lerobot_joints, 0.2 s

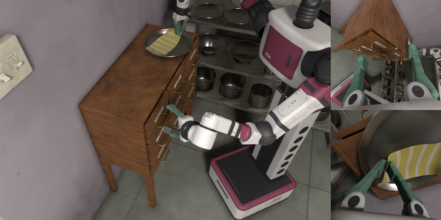R joints -32 89 54 -63 63 -154, 229 -650 945, 13 1 -99, 97 19 13, 2. L joints 40 2 88 61 -89 30, 549 -4 1007, 15 -87 -47, -12 -49 87, 100. Torso joints 797. Camera 813 620 1818, -24 -63 -74, -92 38 -3
{"right_j1.pos": -31.9, "right_j2.pos": 88.7, "right_j3.pos": 53.7, "right_j4.pos": -62.8, "right_j5.pos": 62.6, "right_j6.pos": -154.5, "right_grip.pos": 2, "left_j1.pos": 39.8, "left_j2.pos": 2.0, "left_j3.pos": 87.6, "left_j4.pos": 60.7, "left_j5.pos": -89.2, "left_j6.pos": 30.1, "left_grip.pos": 100, "t1.pos": 797.5}

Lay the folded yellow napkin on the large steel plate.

{"right_j1.pos": -37.2, "right_j2.pos": 89.9, "right_j3.pos": 57.2, "right_j4.pos": -60.7, "right_j5.pos": 58.7, "right_j6.pos": -154.3, "right_grip.pos": 0, "left_j1.pos": 39.7, "left_j2.pos": 2.0, "left_j3.pos": 87.7, "left_j4.pos": 60.7, "left_j5.pos": -89.2, "left_j6.pos": 30.1, "left_grip.pos": 100, "t1.pos": 797.5}
